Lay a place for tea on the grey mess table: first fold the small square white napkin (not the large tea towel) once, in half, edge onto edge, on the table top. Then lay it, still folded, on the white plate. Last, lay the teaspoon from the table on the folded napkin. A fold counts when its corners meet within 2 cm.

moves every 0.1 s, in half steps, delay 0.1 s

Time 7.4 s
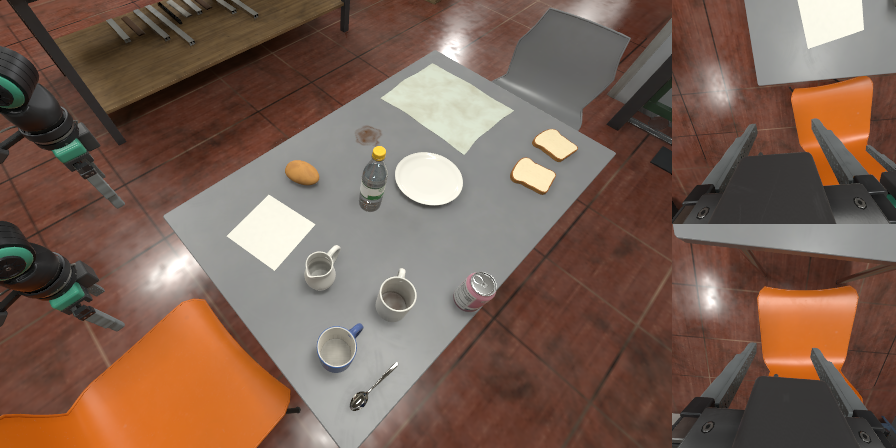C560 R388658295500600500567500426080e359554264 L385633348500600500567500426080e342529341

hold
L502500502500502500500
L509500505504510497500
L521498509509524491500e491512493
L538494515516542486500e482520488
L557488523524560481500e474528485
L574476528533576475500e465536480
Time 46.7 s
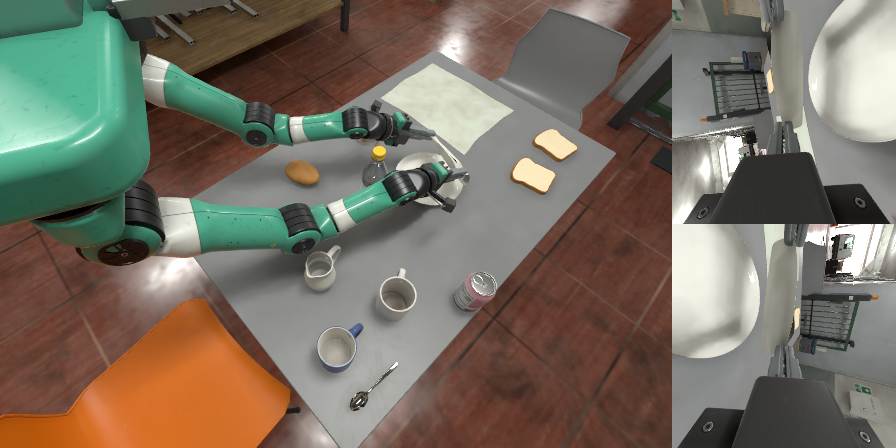C560 R582666387578538549536408515002e478643332 L568666420589538524465592484002e451640403

R484568498490500519500 L482568498490500519500
R466556486488500528500 L466556486488500528500
R453554478486500534500 L453554478484500534500
R448550477484500534500 L448552475484500534500
R453544478486500532500 L452546476486502532500
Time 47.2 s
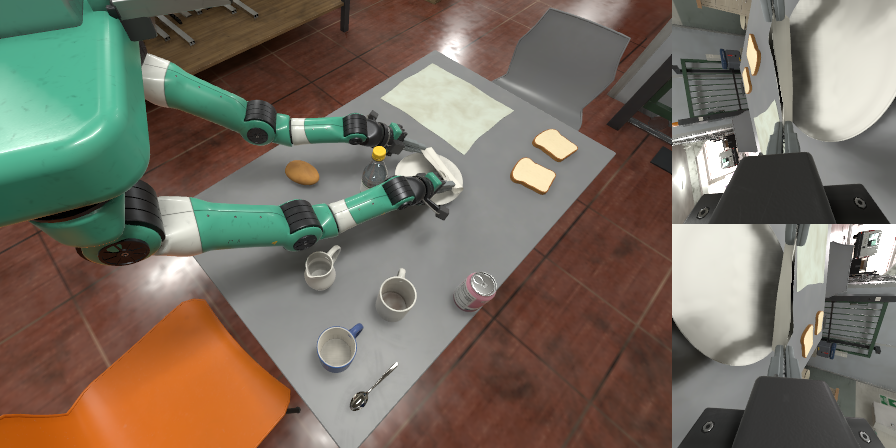C560 R578679386571553547549415521002e479641333 L563679420582553521452585478002e452639404

R466532484 L465532482491502523500
R481518490494500513500
hold
hold
hold
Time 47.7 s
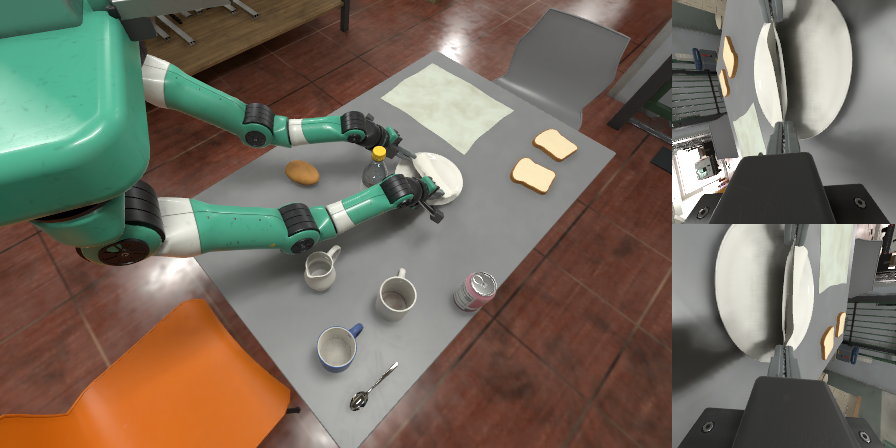C560 R572684384564563543559423526002e477643332 L558684417575563518441577475002e450642404

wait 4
R500500500500500500518 L500500500500500500518
R500498500
L500498500
R498498500
R492498497502500498500 L492498497500500498500
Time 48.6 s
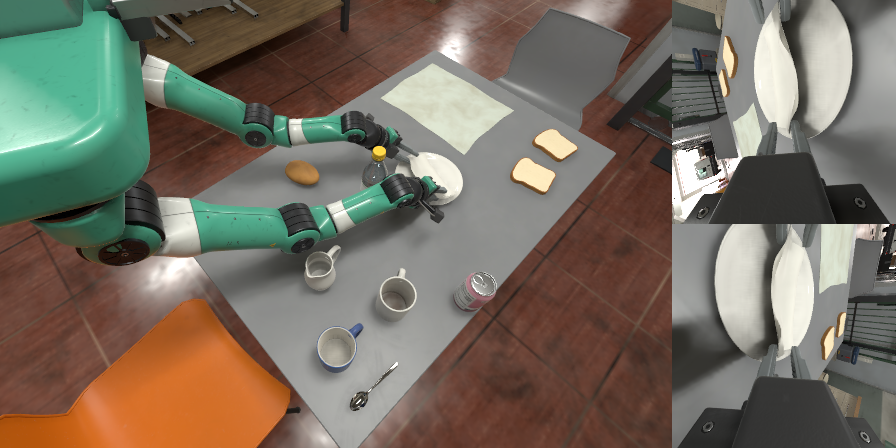C560 R572684384564564543559423526020e477643332 L558684417575563518441577475020e450641404

R481500492 L483498492501500496500
R474500489503500496500 L472500488
R470498488503500494500 L470498488503500496500
R479488491503500492500 L479488491503500494500
R489472495505500489500 L487474496505500489500
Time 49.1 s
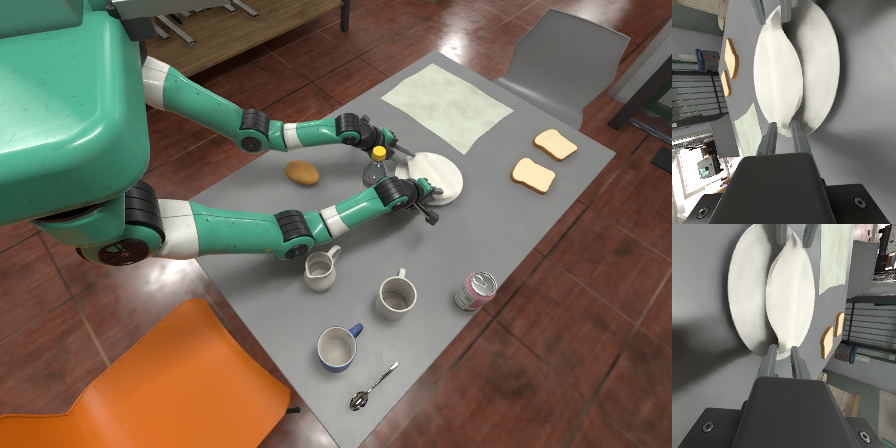C560 R569683382565562544557422525020e474648330 L555683415576562518443578475020e447646403

R498452500506500485500 L498452500506500483500
R504440501510500481500 L504438503509500479500
R506450501508500483500 L506448503508500483500
hold
hold
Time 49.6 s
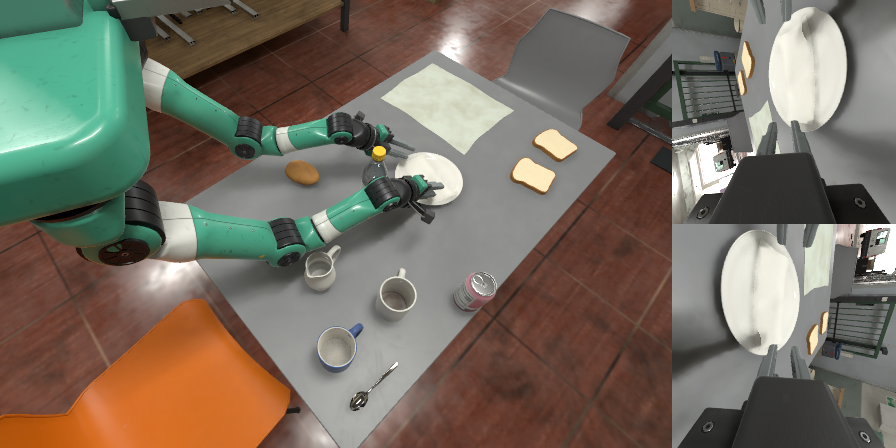C560 R568675382571553546549416522020e470652329 L554675415582553520451584479020e443651402

hold
R500498500
hold
R503490504502500498500 L503498508502498498516
R524444515505500489500 L515482550515488490500
R546386528509500479500 L527462597528478482500
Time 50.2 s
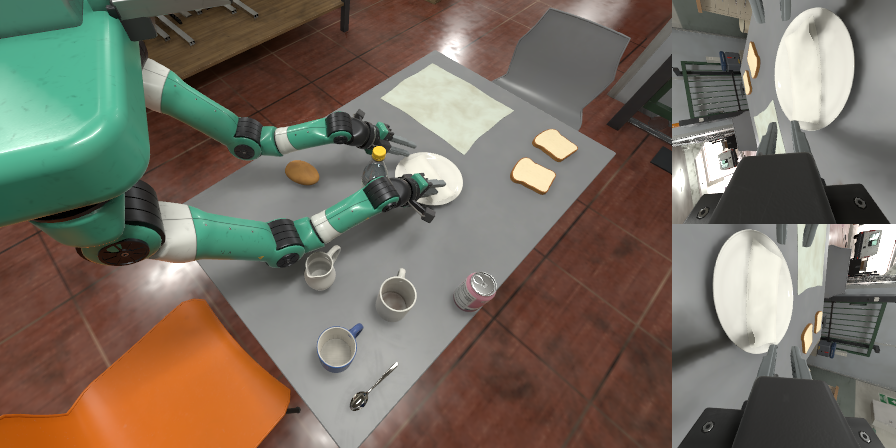C560 R569674382572551547547414521020e469652329 L554673415583551521453586480024e442651402

R560338538512500470500 L535442628537474477500
R560312542516500466500 L538432634541478472500
R546302544517498463500 L533430623538484471500
R528298545519496461500 L528432605536492469500
R502296548523494459500 L522440586526500468500
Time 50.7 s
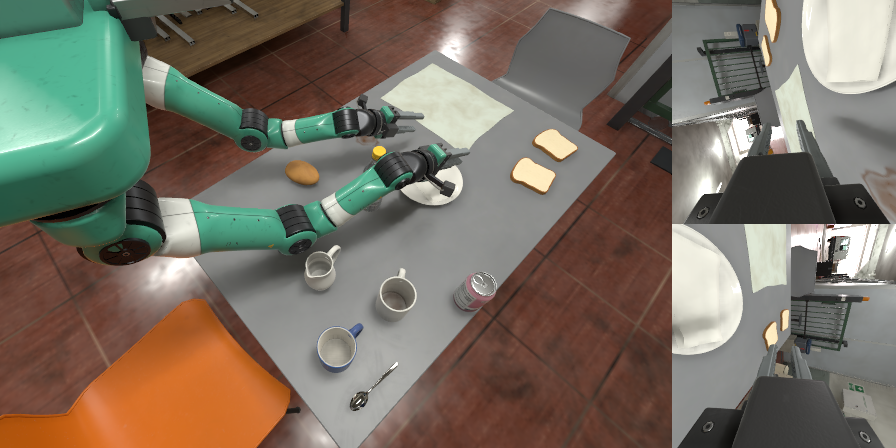C560 R579642390580531551529405513020e478641334 L560663439585530543469595495036e447645407

R476298550524492454500 L517452570516508466500
R438312551528490452500 L503466556499516460500
R399332548530486450500 L490478546482524456500
R360370537530484452500 L473486538468530454500
R329410521530484454500 L456486534461532453500
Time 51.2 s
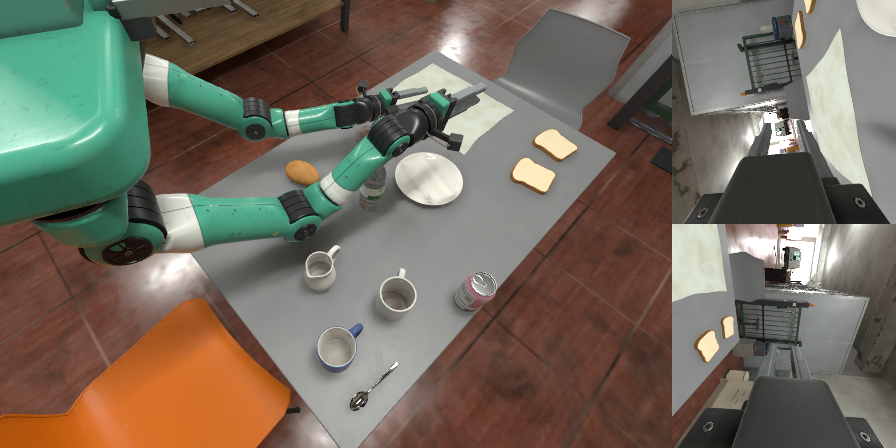C560 R570605399581497558499400497020e475642338 L562654452593505537495600500036e445646416

R310452497527484460500 L444482532460534455500
R303486474526484466500 L435480529462534457500
R308516451521486473500 L433480525465536464500
R316536434517488480500 L434480521468536470500
R327556416 L440482516473540479500
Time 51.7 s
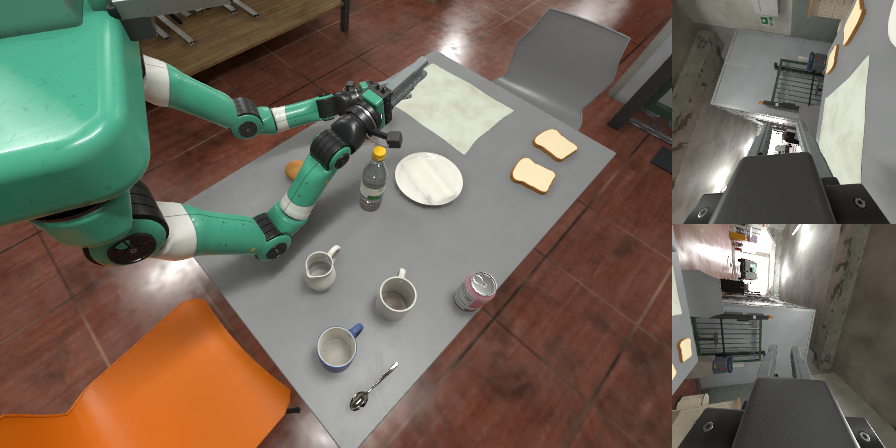C560 R538597398572470563478405480020e458658333 L553652457597487519518595475036e437652422

R342572404 L447488511476546487500
R365592395500502502500 L458494502480556501500
R387610392495506511500 L465500493482564515500
R416624398490508517500 L469504480488572534500
R437632409489510522500 L467510468495576551500
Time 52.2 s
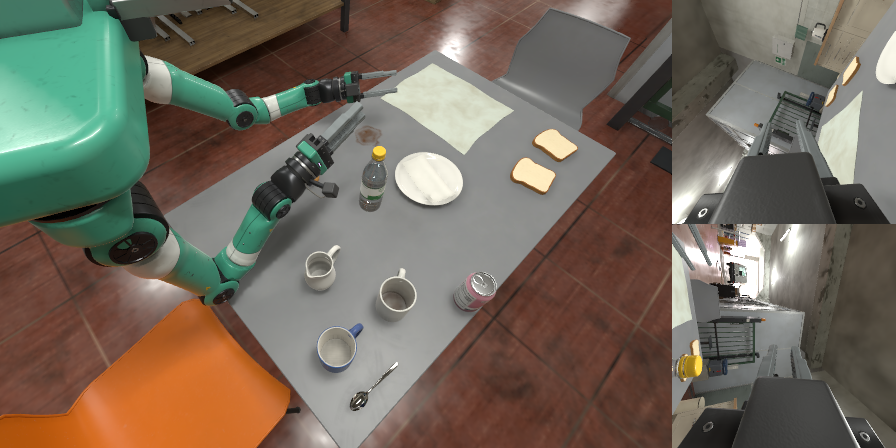C560 R509612379570466563475406476020e428672312 L543649459598480491513588455036e433651432

R456626429487510524500 L458514459507574566500
R465616446489508522500 L448516459516568575500
R465596462490504517500 L435520468527556581500
R462576475492500513500 L427522483538544586500
R460552487495496509500 L421522511546528587500
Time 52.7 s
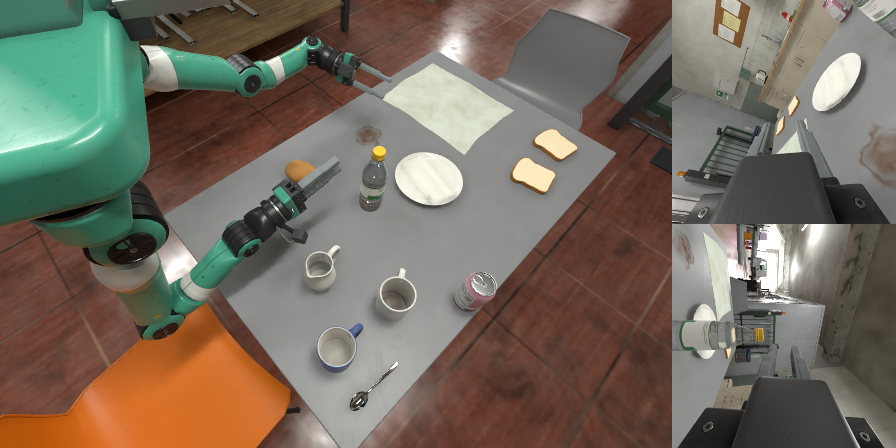C560 R499634366577480561487402484020e405669295 L535651452583518447458583463036e438635446

R457534496497494506500 L416516537552514586500
R454518502500492502500 L414506566558494583500
R452508504500490500500 L416492582557482577500
R464502505 L436488567544480555500
L463488541
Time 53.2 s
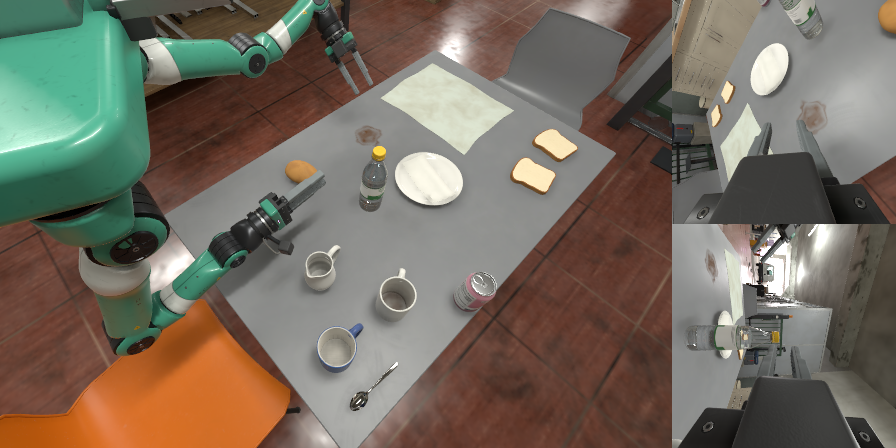C560 R489641364575484564491401486020e397665287 L517654460549578460414550491036e444622449

hold
L499496504507500505500
hold
hold
L500500500500500500500
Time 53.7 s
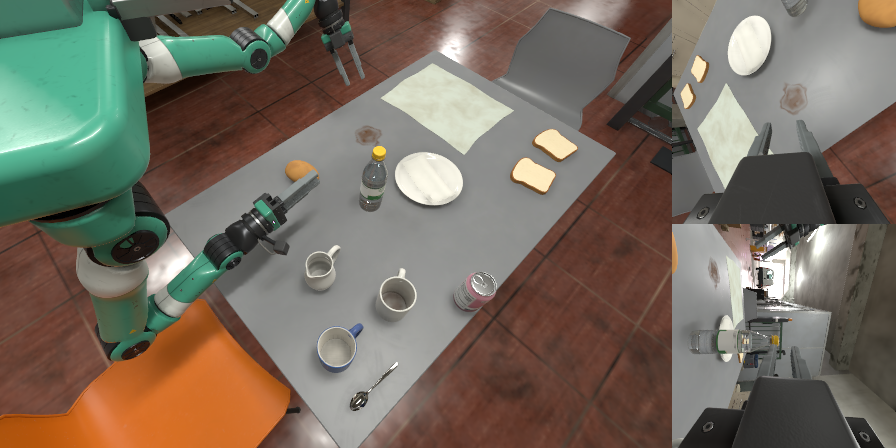C560 R488641365574484565491401486020e396664286 L514653464543585469410542491036e445621448

L500500500
B499500497
B499500491
B500499483
B500499476
